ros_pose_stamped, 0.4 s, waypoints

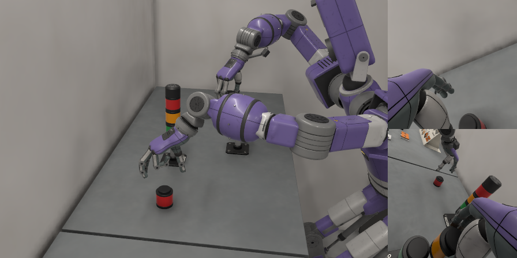R 484 -152 197, -1 1 -100, 77 64 0, 42, tips 15 15 124, 24 72 126, 5 72 125, -10 43 56. L 711 202 116, 0 0 -100, -99 -16 0, 92, tips 15 6 125, 24 -100 126, 6 -101 125, -10 -40 66. Base. Camera 683 1193 718, -5 -90 -43, -100 5 1
right_pose: {position: {x: 0.4840, y: -0.1522, z: 0.1969}, orientation: {x: -0.427, y: -0.904, z: -0.003, w: 0.004}}
right_gripper: {position: 0.0416}
right_thumb: {thumb_x: 0.0154, thumb_y: 0.0154, thumb_z: 0.1244}
right_index: {index_x: 0.0238, index_y: 0.0724, index_z: 0.1256}
right_middle: {middle_x: 0.0050, middle_y: 0.0716, middle_z: 0.1252}
right_ring: {ring_x: -0.0099, ring_y: 0.0431, ring_z: 0.0560}
left_pose: {position: {x: 0.7107, y: 0.2023, z: 0.1161}, orientation: {x: 0.763, y: -0.647, z: 0.000, w: 0.002}}
left_gripper: {position: 0.0918}
left_thumb: {thumb_x: 0.0149, thumb_y: 0.0064, thumb_z: 0.1245}
left_index: {index_x: 0.0243, index_y: -0.1000, index_z: 0.1255}
left_middle: {middle_x: 0.0061, middle_y: -0.1007, middle_z: 0.1249}
left_ring: {ring_x: -0.0100, ring_y: -0.0404, ring_z: 0.0658}
base: {forward: 0.0000, left: 0.0000, turn_left: 0.000}

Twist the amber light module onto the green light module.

right_pose: {position: {x: 0.4673, y: -0.1408, z: 0.2005}, orientation: {x: -0.304, y: -0.953, z: -0.005, w: 0.008}}
right_gripper: {position: 0.0268}
right_thumb: {thumb_x: 0.0189, thumb_y: 0.0580, thumb_z: 0.1103}
right_index: {index_x: 0.0209, index_y: 0.0483, index_z: 0.1186}
right_middle: {middle_x: 0.0058, middle_y: 0.0520, middle_z: 0.1181}
right_ring: {ring_x: -0.0099, ring_y: 0.0432, ring_z: 0.0560}
left_pose: {position: {x: 0.7102, y: 0.2018, z: 0.1159}, orientation: {x: 0.764, y: -0.645, z: 0.000, w: 0.001}}
left_gripper: {position: 0.0920}
left_thumb: {thumb_x: 0.0153, thumb_y: 0.0057, thumb_z: 0.1245}
left_index: {index_x: 0.0242, index_y: -0.1000, index_z: 0.1256}
left_middle: {middle_x: 0.0060, middle_y: -0.1016, middle_z: 0.1258}
left_ring: {ring_x: -0.0100, ring_y: -0.0406, ring_z: 0.0658}
base: {forward: -0.0001, left: 0.0002, turn_left: 0.001}
